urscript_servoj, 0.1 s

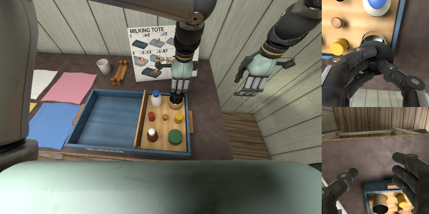R joints 145 55 -132 119 -82 28 -32, 443 -331 1012, 0 0 -100, -100 6 0, 56, tips 0 -38 145, 23 35 147, 0 36 147, -23 36 146. L joints 124 -1 -107 94 -69 32 3, 460 -78 986, 0 0 -100, 100 -6 0, 11, tips 0 12 145, 23 -8 145, 0 -17 148, -23 -8 145. Torso joints 655. Base. Head 0 58. Camera 123 -2 1366, 53 0 -85, 0 -100 0
servoj([2.5342, 0.9621, -2.3050, 2.0766, -1.4317, 0.4866, -0.5623]) # right
rq_move(143) # right
set_thumb([0.000, -0.038, 0.145]) # right
set_index([0.023, 0.035, 0.147]) # right
set_middle([0.000, 0.036, 0.147]) # right
set_ring([-0.023, 0.036, 0.146]) # right
servoj([2.1604, -0.0230, -1.8759, 1.6426, -1.2061, 0.5621, 0.0501]) # left
rq_move(232) # left
set_thumb([0.000, 0.012, 0.145]) # left
set_index([0.023, -0.008, 0.145]) # left
set_middle([0.000, -0.017, 0.148]) # left
set_ring([-0.023, -0.008, 0.145]) # left
set_torso([0.655])
set_base([0.000, 0.000, 0.0000])
set_head([-0.0009, 1.0136])

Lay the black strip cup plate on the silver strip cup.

set_thumb([0.000, -0.038, 0.144]) # right
set_middle([0.000, 0.035, 0.147]) # right
servoj([2.1254, -0.0358, -1.8919, 1.6430, -1.1954, 0.5335, 0.0585]) # left
rq_move(255) # left
set_thumb([0.000, 0.007, 0.143]) # left
set_middle([0.000, -0.008, 0.144]) # left
set_base([0.000, 0.000, 0.0003])
